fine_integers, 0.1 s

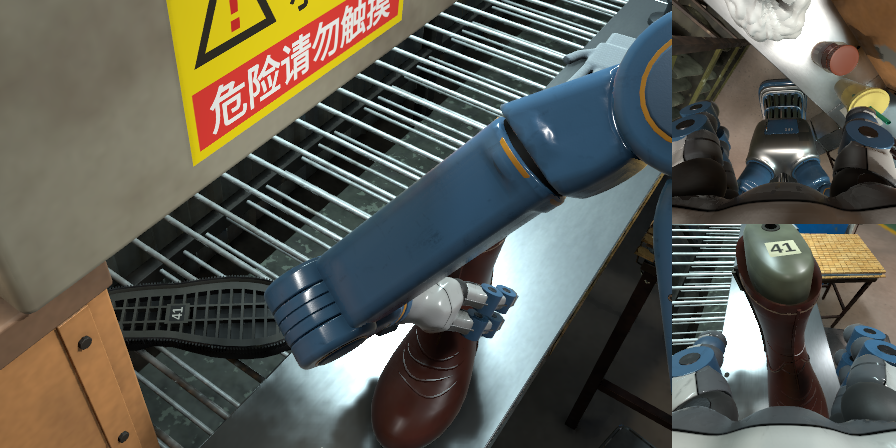R 93 -579 137, -67 -53 -51, -62 78 0, 110, tips 0 -67 116, 15 65 118, -15 65 118. L 515 -31 329, 0 0 -100, 0 -100 0, 115, tips 0 72 116, 15 -71 117, -15 -71 117. Camera 283 -133 682, -11 -70 -71, -99 14 2
9292,-57940,13664,7001,-20160,3976,11030,0,-6743,11602,1502,6548,11759,-1502,6548,11759,51550,-3143,32908,31414,7,-2,11460,0,7197,11557,1522,-7066,11729,-1519,-7065,11729

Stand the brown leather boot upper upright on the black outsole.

9000,-58287,13492,6994,-20125,3980,10775,0,-6489,11605,1502,6303,11754,-1501,6303,11754,51540,-3146,32896,31410,16,1,11460,0,7197,11557,1522,-7067,11728,-1518,-7067,11728
